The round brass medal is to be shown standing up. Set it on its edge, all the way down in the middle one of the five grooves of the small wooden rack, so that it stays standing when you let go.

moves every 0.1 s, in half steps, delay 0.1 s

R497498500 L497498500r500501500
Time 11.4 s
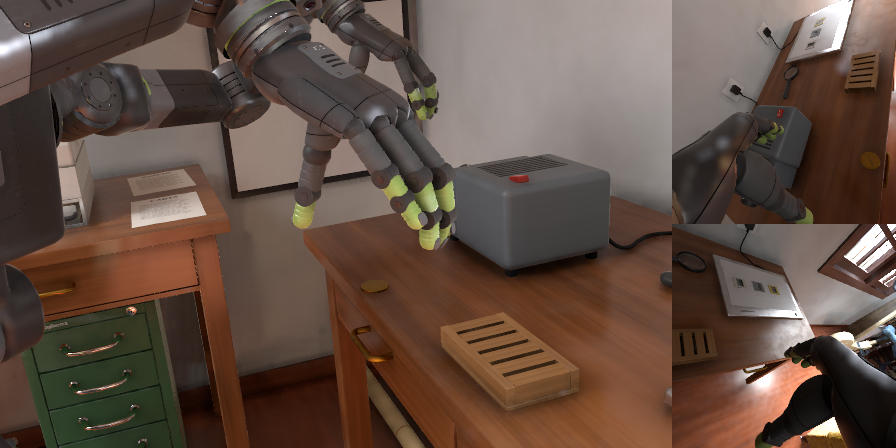C518 R503537371500600500588500452096t515488623i521606624m504606625r487607622l472604602e421506332 L515535485500600499412500547096t515512623i521394624m504394625r487393622l472396602e453530547

L497500497t500494501i500506501m500506500r500506500l500504502
L494502494500498497500t500489501i500511501m500512500r500512500l500509504
L490510490500494497500t500489501i500512501m500512500r500512500
L489518486500492497500t500494500i500505500m500505500r500505500
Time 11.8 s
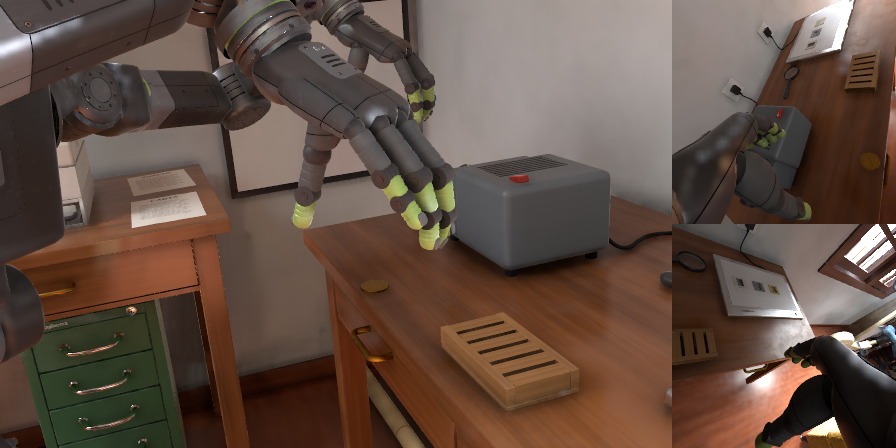C518 R503537371500600500588500452096t515488623i521606624m504606625r487607622l472604602e421506332 L514536484501600499411501546085t515504624i521404626m504403625r487402622l472402605e454531546

L486526480500490494500t500495500i500504500m500505500r500504500l501504502
L481532476499488493500t500490501i500504500m500503500
L479540470499484493500t500498500i500501500
L477546466500482492500t500493500i500503500m500502500r500501500
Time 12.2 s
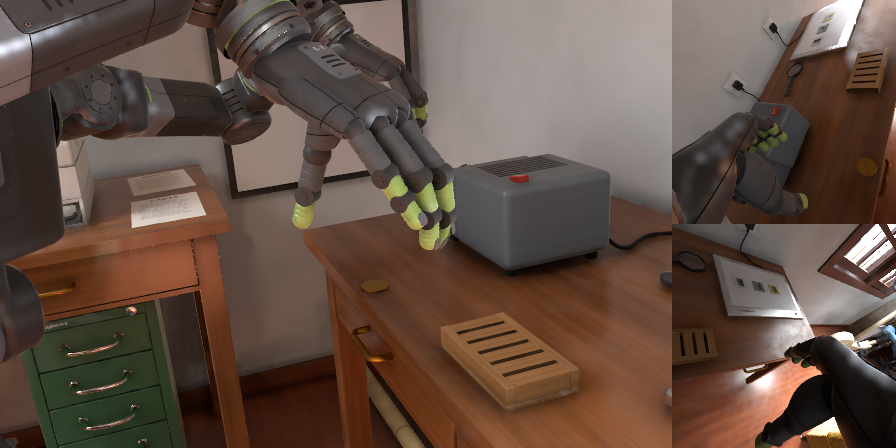C518 R503537371500600500588500452096t515488623i521606624m504606625r487607622l472604602e421506332 L512541481504600499409504540073t515496625i521409626m504408625r488408622l472407607e453537545

L477550463500480492500t500503500i500499500m500501500
L476554462499478490500t500503500
L477556463499476487500i500499500
L477560466499474487500
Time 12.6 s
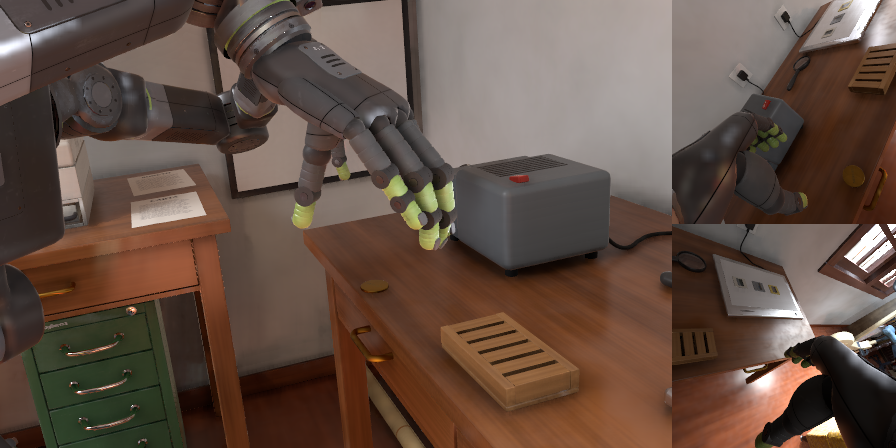C518 R503537371500600500588500452096t515488623i521606624m504606625r487607622l472604602e421506332 L508553473512599500404511524072t515496625i521409626m504410625r488408622l473407608e452542544

L480562469500474489500
L481558470499474487500
L484556473499474487500
L487556479499474487500
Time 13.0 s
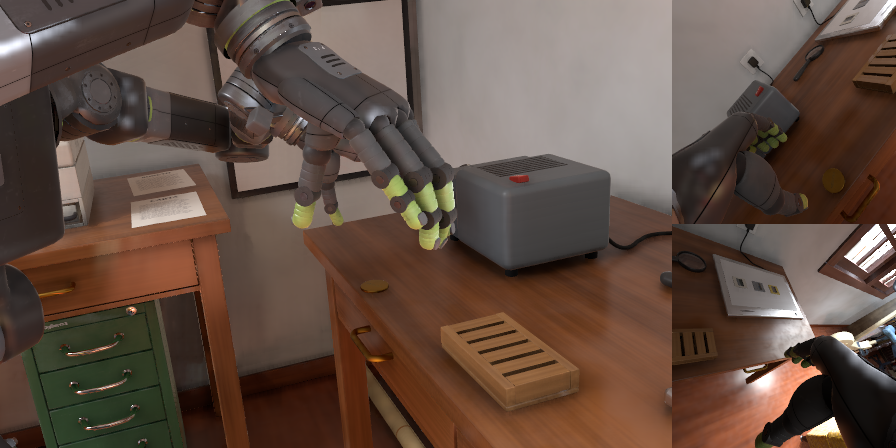C518 R503537371500600500588500452096t515488623i521606624m504606625r487607622l472604602e421506332 L505566466520598502402520506072t515497625i521409626m504410625r488408622l473407608e454547541

L490552482500474489500
L489550483500474489500
L490544484500476489500
L490540487499478490500
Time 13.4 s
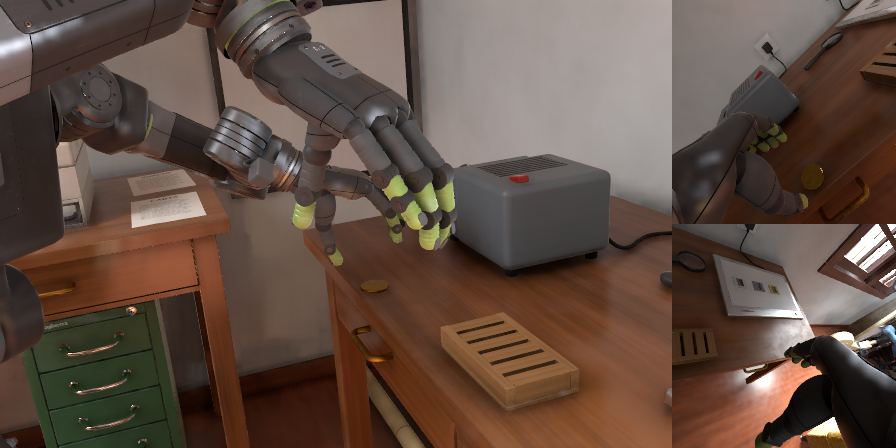C518 R503537371500600500588500452096t515488623i521606624m504606625r487607622l472604602e421506332 L503578463528596506405528487072t515497625i521409626m504410625r488408622l473408608e455561532

L491534489499482490500
L494528492500484492500
L496522496500488494500
L496518499500494497500
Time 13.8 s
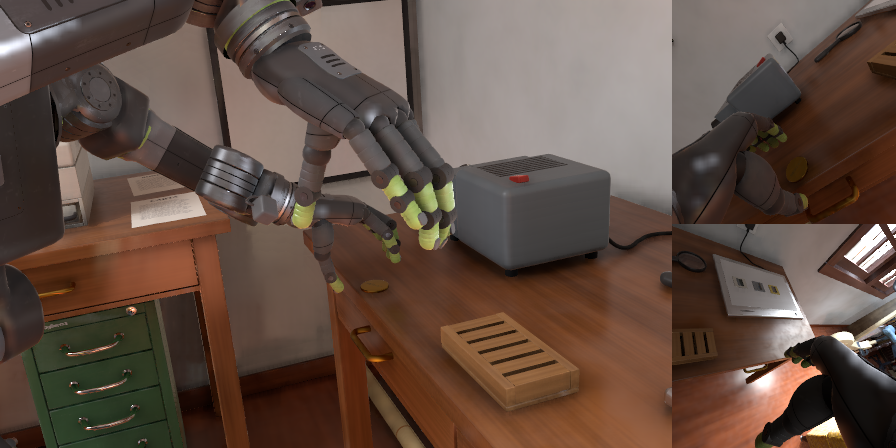C518 R503537371500600500588500452096t515488623i521606624m504606625r487607622l472604602e421506332 L502585461533594509409534475072t515497625i521409626m504410625r488408622l473408608e454570526

L497512500
L497506500
L500502500500498500500
hold
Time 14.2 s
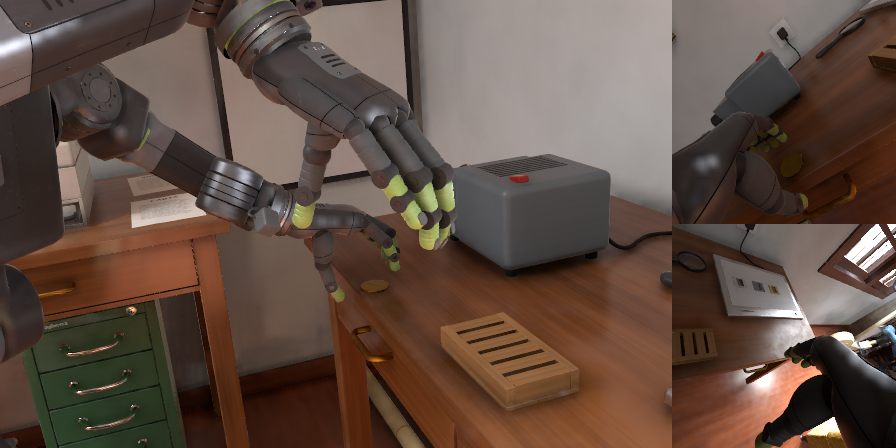C518 R503537371500600500588500452096t515488623i521606624m504606625r487607622l472604602e421506332 L502587461533594509410535474072t515497625i521409626m504410625r488408622l473408608e452571525

hold
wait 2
L496496499
L496494499
L496494499
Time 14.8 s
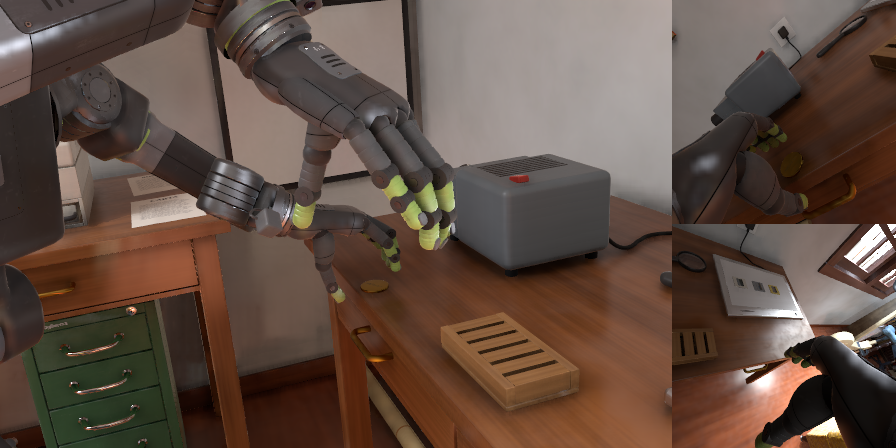C518 R503537371500600500588500452096t515488623i521606624m504606625r487607622l472604602e421506332 L502588461533594510410535473072t515497625i521409626m504410625r488408622l473408608e452572525

hold
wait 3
L499502499
L499506499
L497510500
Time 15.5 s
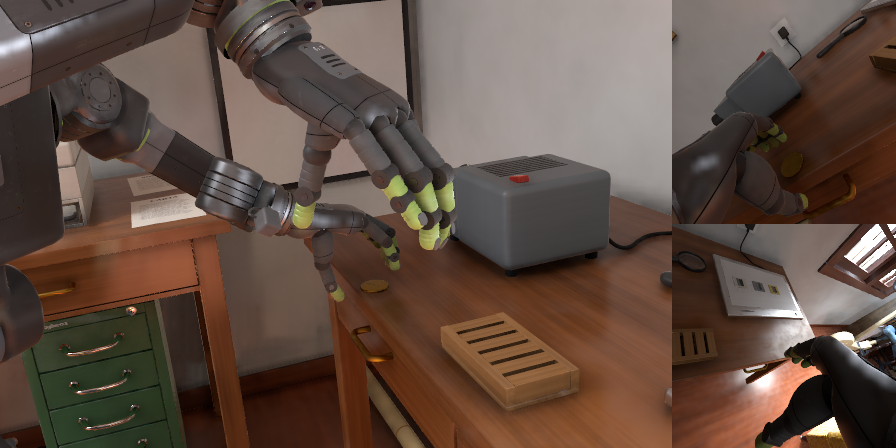C518 R503537371500600500588500452096t515488623i521606624m504606625r487607622l472604602e421506332 L502587461533594510410535473072t515497625i521409626m504410625r488408622l473408608e452572524

L497510500
L497510500
L499510499
L499508499
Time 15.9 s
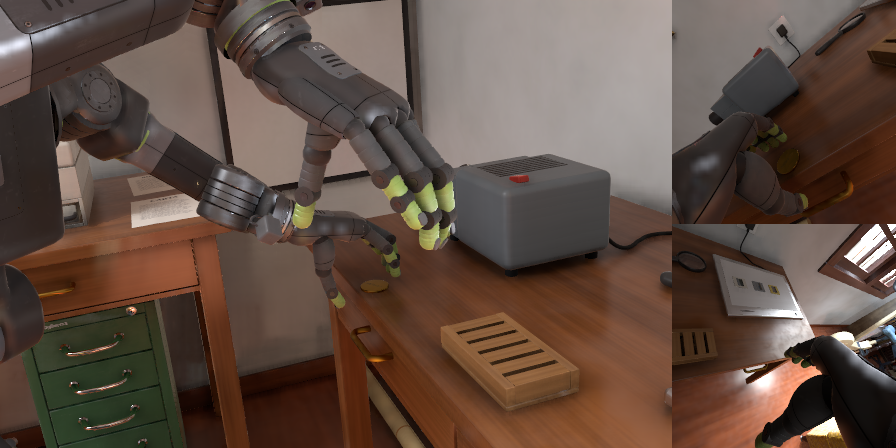C518 R503537371500600500588500452096t515488623i521606624m504606625r487607622l472604602e421506332 L502590461533594510410535473072t515497625i521409626m504410625r488408622l473408608e451572525

L497506500
L496502499
L496500499
hold
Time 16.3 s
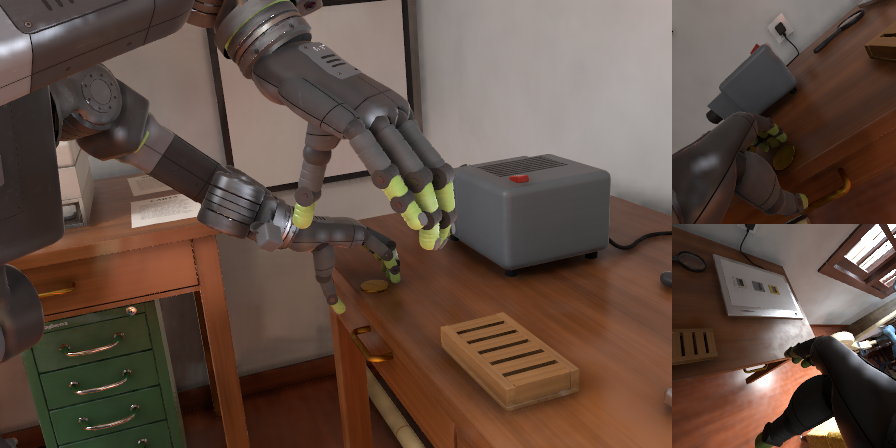C518 R503537371500600500588500452096t515488623i521606624m504606625r487607622l472604602e421506332 L502592461533594510410535473072t515497625i521409626m504410625r488408622l473408608e450573525

hold
L497500500
hold
hold
L500500500
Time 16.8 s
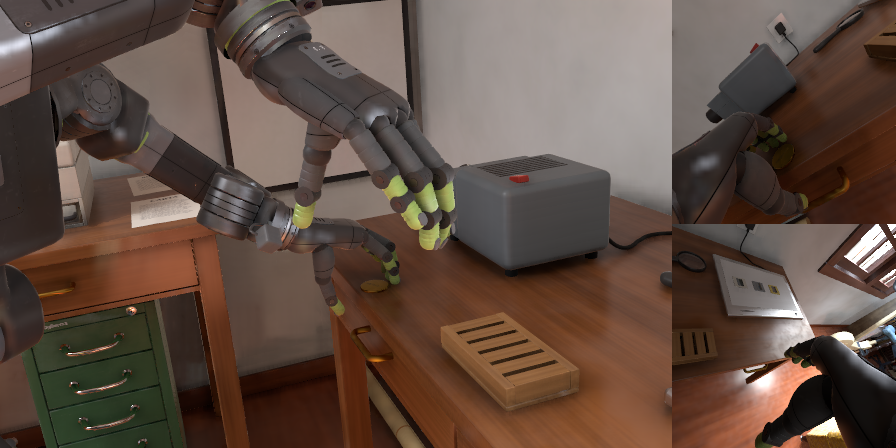C518 R503537371500600500588500452096t515488623i521606624m504606625r487607622l472604602e421506332 L502592461533594510410535473072t515497625i521409626m504410625r488408622l473408608e450573525

hold
L497500500
hold
hold
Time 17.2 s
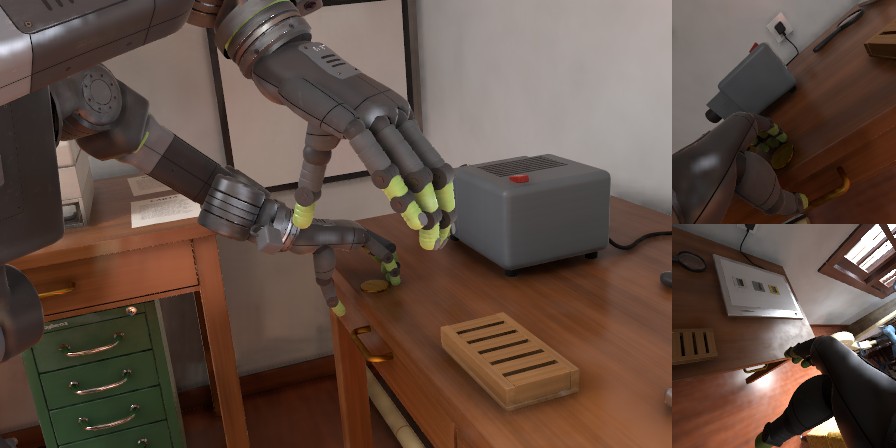C518 R503537371500600500588500452096t515488623i521606624m504606625r487607622l472604602e421506332 L502593461533594510410535473072t515497625i521409626m504409625r488408622l473408608e450573525

L497500500
hold
L497498500
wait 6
L499496499
hold
L499494499
L496494499
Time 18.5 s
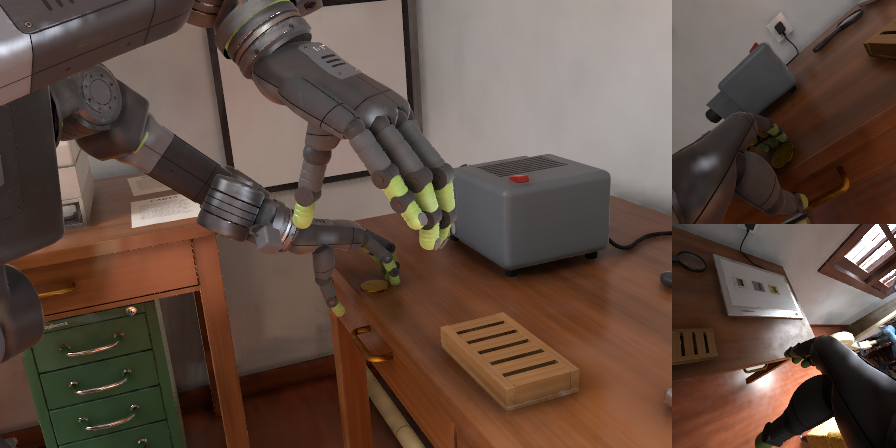C518 R503537371500600500588500452096t515488623i521606624m504606625r487607622l472604602e421506332 L502593461533594510410535473072t515497625i521409626m504410625r488408622l473408608e450573525

hold
L494498497
L493498499
L491498497
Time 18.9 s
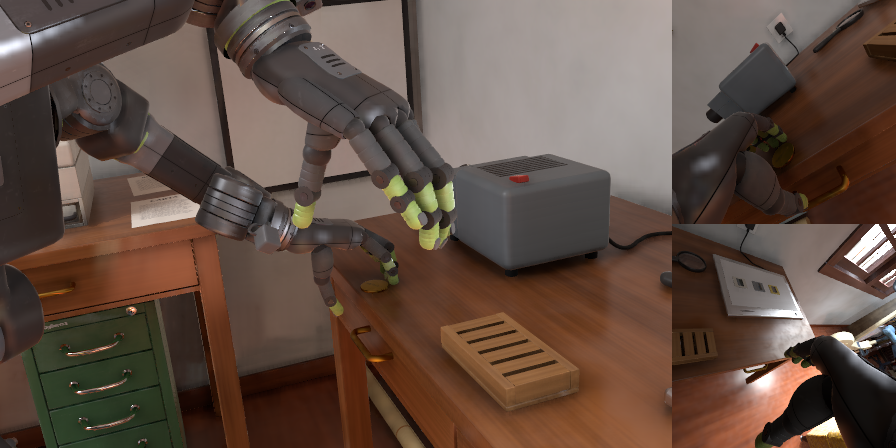C518 R503537371500600500588500452096t515488623i521606624m504606625r487607622l472604602e421506332 L501593461533594509410535473072t515497625i521409626m504410625r488408622l473408608e450573525

L491498497
L491498497
L490498499
L489498497
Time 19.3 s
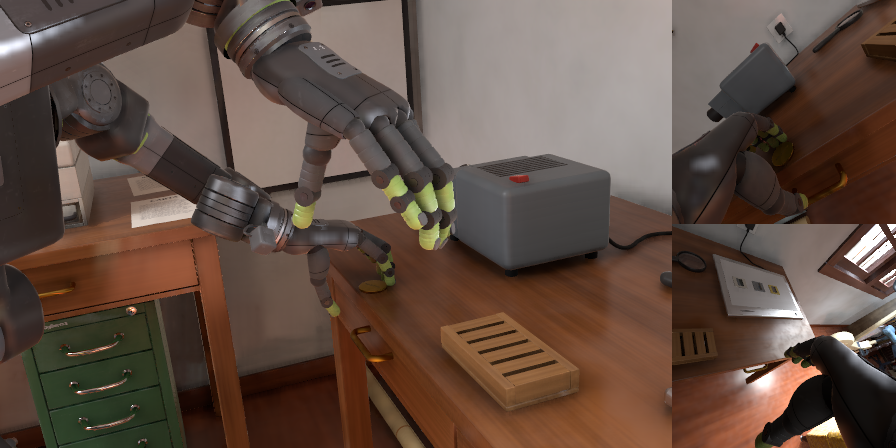C518 R503537371500600500588500452096t515488623i521606624m504606625r487607622l472604602e421506332 L500593460533594510410535473072t515497625i521409626m504410625r488408622l473407608e450574525

L487496496
L487496496
L489496497
L490498499
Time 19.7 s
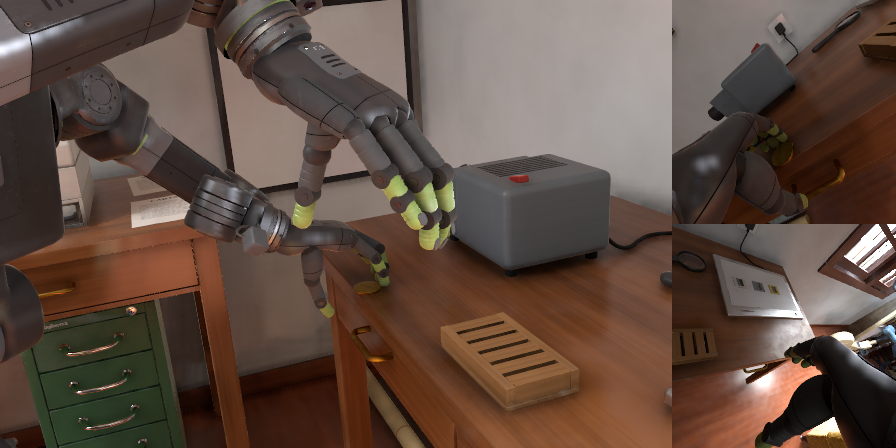C518 R503537371500600500588500452096t515488623i521606624m504606625r487607622l472604602e421506332 L498592460533594509410535473072t515497625i521409626m504410625r488408622l473408608e449574524

L491498497
L491498497
L494498497
L494500497
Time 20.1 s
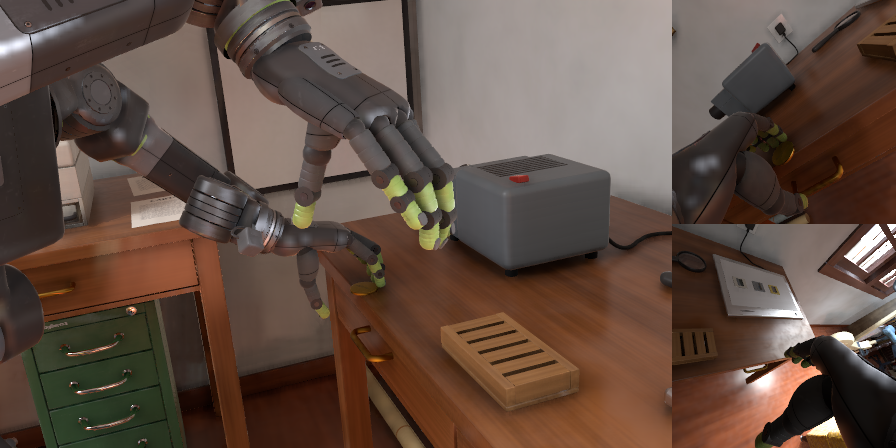C518 R503537371500600500588500452096t515488623i521606624m504606625r487607622l472604602e421506332 L496592459533594510410535473072t515497625i521409626m504410625r488408622l473408608e449575524

hold
hold
L496498499
hold
hold
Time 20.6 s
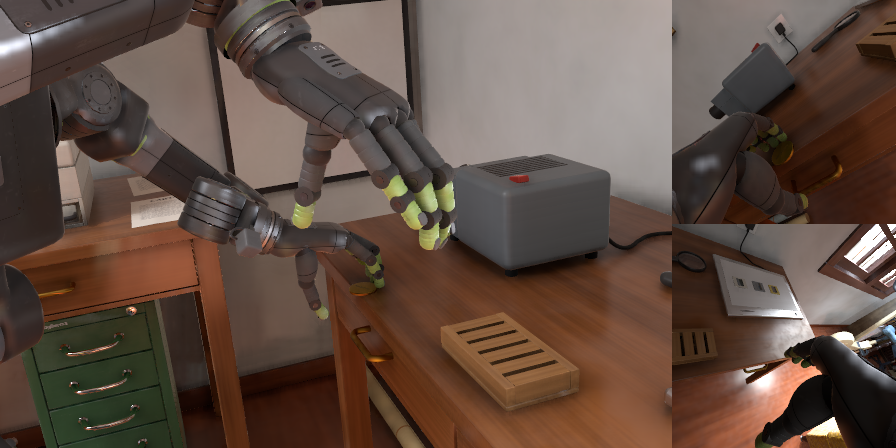C518 R503537371500600500588500452096t515488623i521606624m504606625r487607622l472604602e421506332 L496593459533594510410535473073t515497625i521409625m504409625r488408622l473407608e449575523

L499498499
hold
hold
Li500501500
L499500499
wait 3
L496498499i500502500
hold
L494498500
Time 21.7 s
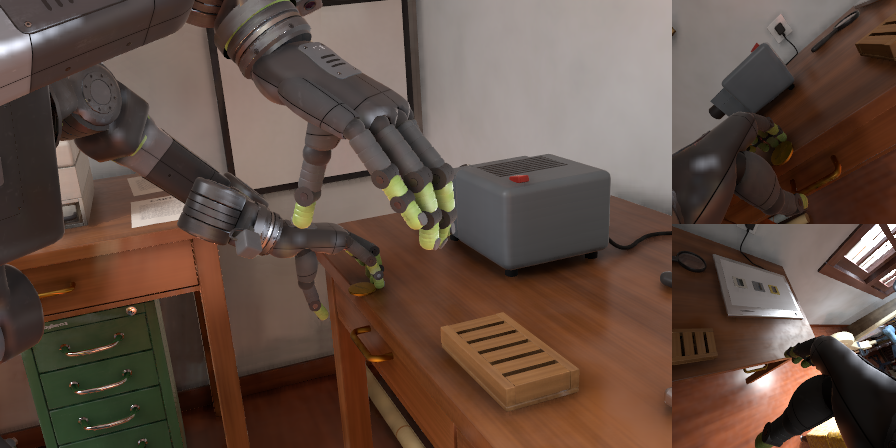C518 R503537371500600500588500452096t515488623i521606624m504606625r487607622l472604602e421506332 L496593459533594510410535473073t515497625i521409625m504409625r488408622l473407608e449576523

hold
L496498499
L496500499
hold
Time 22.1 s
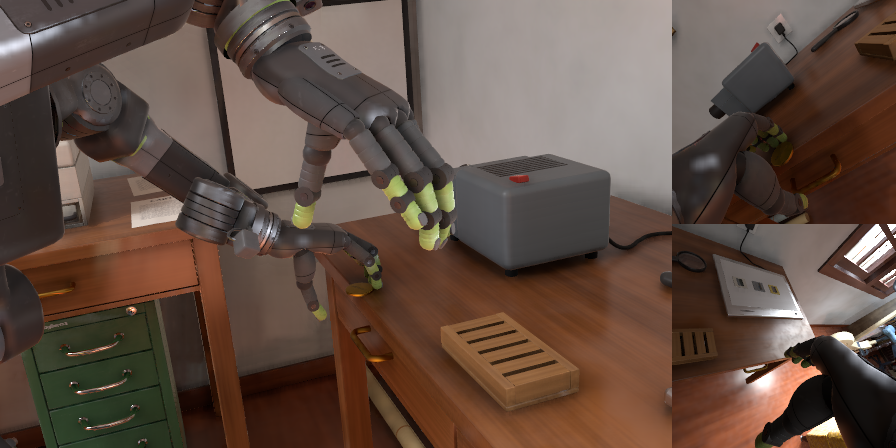C518 R503537371500600500588500452096t515488623i521606624m504606625r487607622l472604602e421506332 L495593459533594510410535473072t515497625i521410625m504409625r488408622l473408608e449576523

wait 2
L499496499i500500499
Li500500499
L500492500i500499500
L500490500
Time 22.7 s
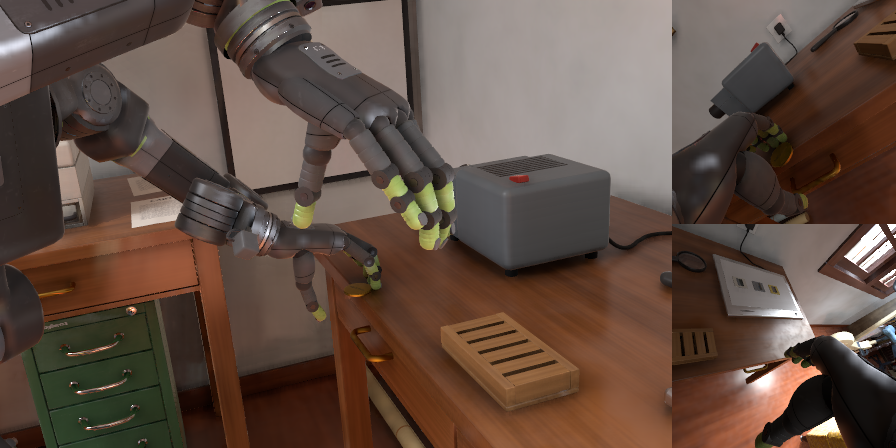C518 R503537371500600500588500452096t515488623i521606624m504606625r487607622l472604602e421506332 L495593459533594510410535473072t515497625i521410625m504409625r488408622l473408608e448576523

L500492500500500497500
L499496499501500496500
L497496500503500494500
L497496500503500491500
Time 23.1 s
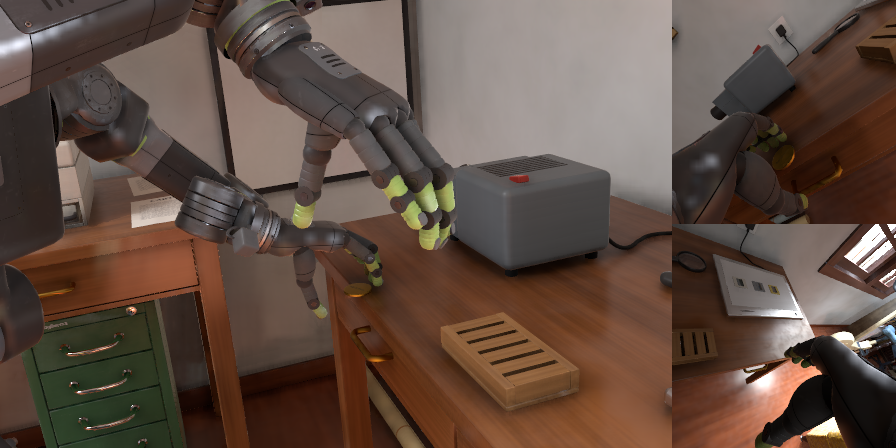C518 R503537371500600500588500452096t515488623i521606624m504606625r487607622l472604602e421506332 L495592459535593510411536473073t515497625i521409625m504409625r488408622l473408608e449576523

L496496499504500487500
L496498499506500483500e486508500
L496498499506502480500e476518499
L493498499506502477500e467524499
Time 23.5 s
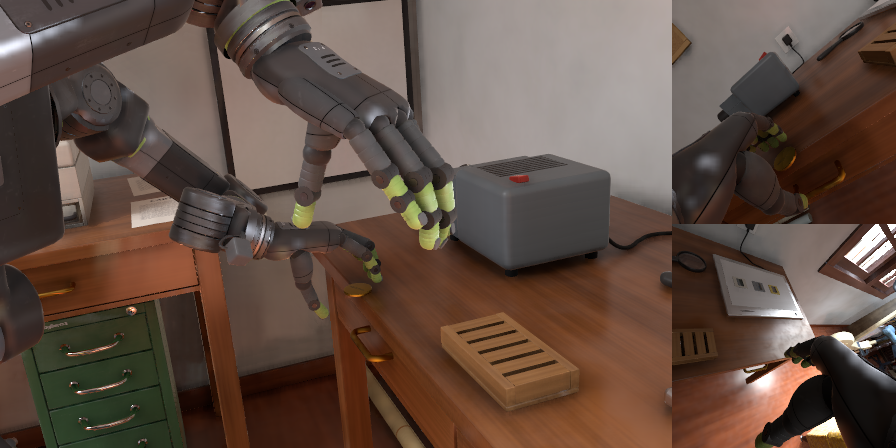C518 R503537371500600500588500452096t515488623i521606624m504606625r487607622l472604602e421506332 L496591459542590513414544474073t515497625i521409625m504409625r488408622l473408608e448576523

L493500499507500476500e465526496
L494500497507498473500e460524495
L493502499510500470500e459522496
L493500499510500470500e458520497
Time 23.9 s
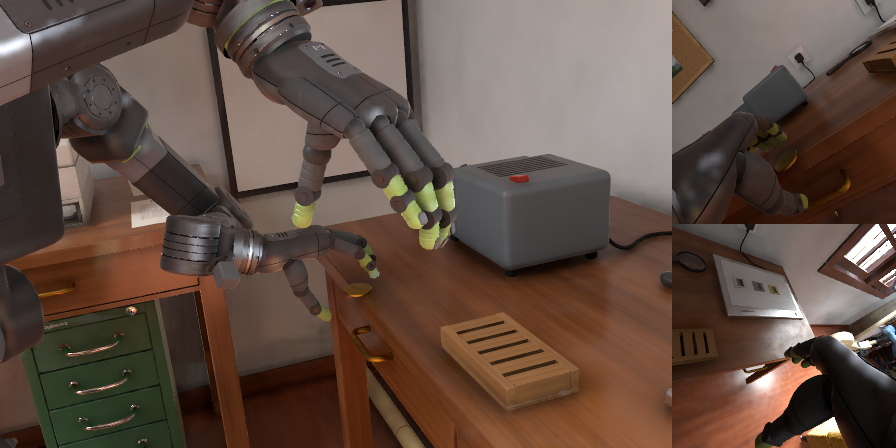C518 R503537371500600500588500452096t515488623i521606624m504606625r487607622l472604602e421506332 L495591459557581517423559477073t515497625i521409625m504410625r488408622l473408608e440582522

L493500499510500467500e458520497
L493500499510500467500e458518497
L493502499511500466500e460516497
L496502499510500465500
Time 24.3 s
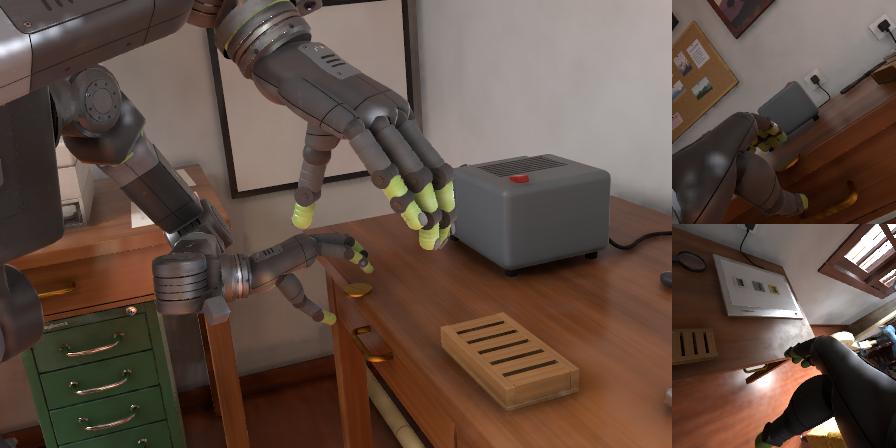C518 R503537371500600500588500452096t515488623i521606624m504606625r487607622l472604602e421506333 L495591459573565522438576482072t515497625i521409625m504410625r488408622l473408608e432586522

L494504497508500466500
L494504497510500467500
L494504500510500467500
L496504499510500467500e487508493
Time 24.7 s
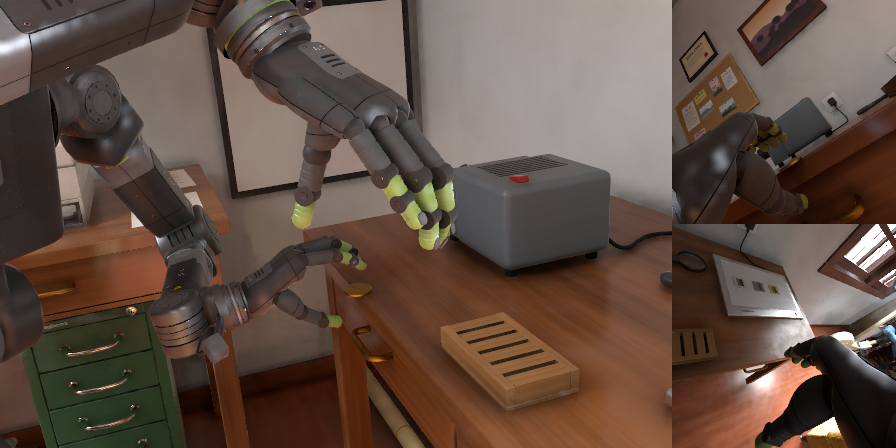C518 R503537371500600500588500452096t515488623i521606624m504606625r487607622l472604602e421506333 L495592459586543526458590488072t515497625i521409625m504410625r488408622l473408608e428587521

L496502499510502470500e479512490
L493502499508500474500
L494502500507500476500
L496502499507500476500
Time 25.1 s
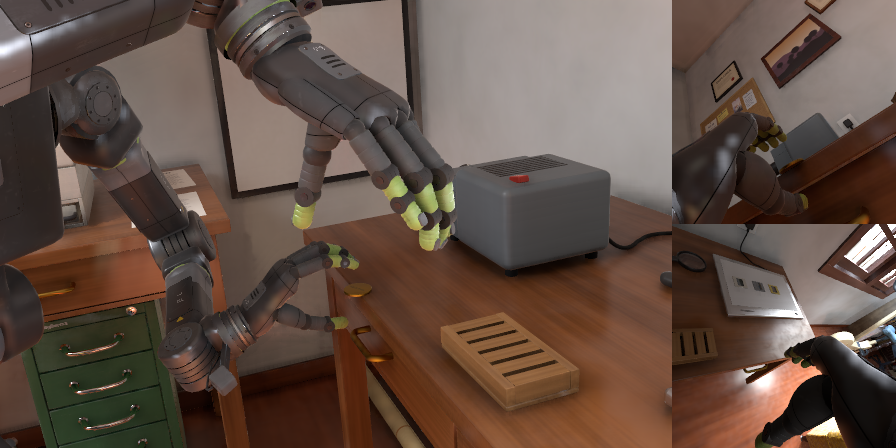C518 R503537371500600500588500452096t515488623i521606624m504606625r487607622l472604602e421506333 L494592459593524527477597494072t515497625i521409625m504410625r488408622l473408608e425589519

L497502500506500480500
L496502499506500483500e493508490
L496500499504500484500e484508490
L496500499503500489500
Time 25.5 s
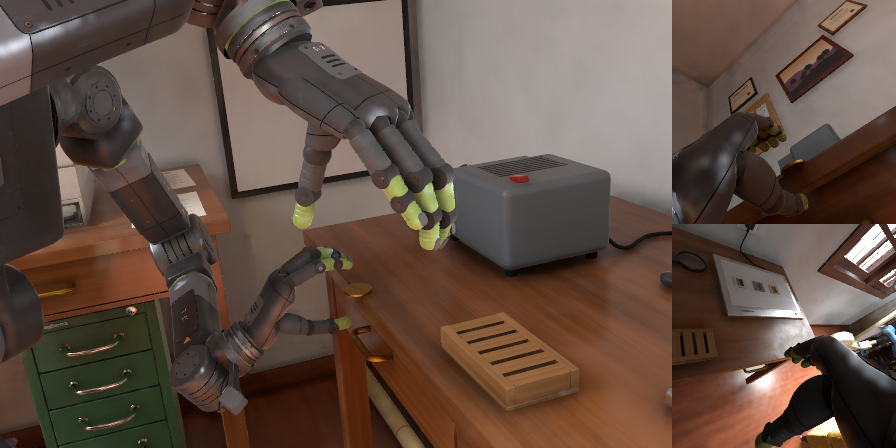C518 R503537371500600500588500452096t515488623i521606624m504606625r487607622l472604602e421506333 L494592459596506528494600499072t515497625i521409625m504410625r488408622l473408608e425590517

L499498499501500493500
L499498499501500496500
hold
hold
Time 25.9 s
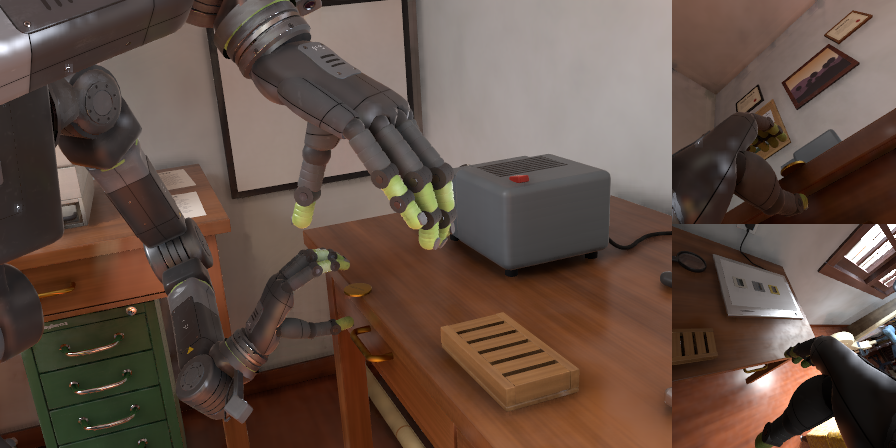C518 R503537371500600500588500452096t515488623i521606624m504606625r487607622l472604602e421506333 L494592459596500528500600500072t515497625i521409625m504410625r488408622l473408608e424591516

Lt500499500i500504500m500503500r500503500l500507501
L499498501t500494500i500510500m500508500r500508500l500512501
Lt500490500i500513500m500512500r500512500l500515501
Lt500490500i500513500m500512500r500512500l500513500
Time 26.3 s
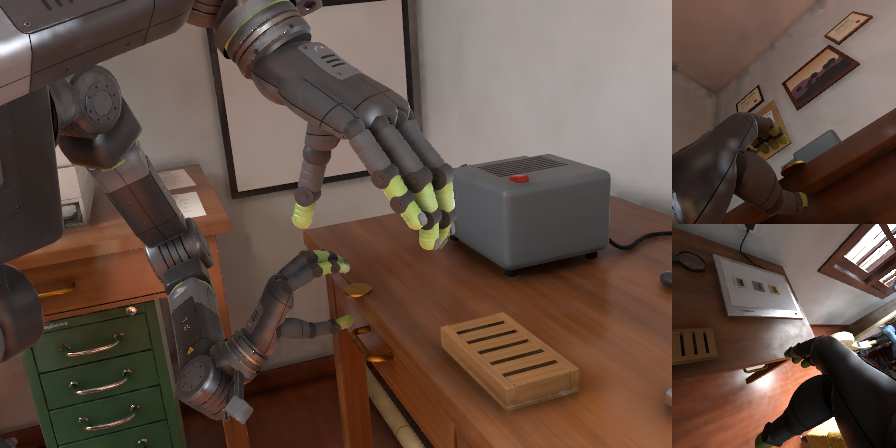C518 R503537371500600500588500452096t515488623i521606624m504606625r487607622l472604602e421506333 L494592459596500528500600500063t515494625i521416625m504415625r488414622l473418609e424591516

Lt500490500i500512500m500512500r500512500l500512500
Lt500491500i500512500m500512500r500512500l500511500
Lt500490500i500511500m500512500r500512500l500505500
Lt500489500i500505500m500505500r500505500l500504500
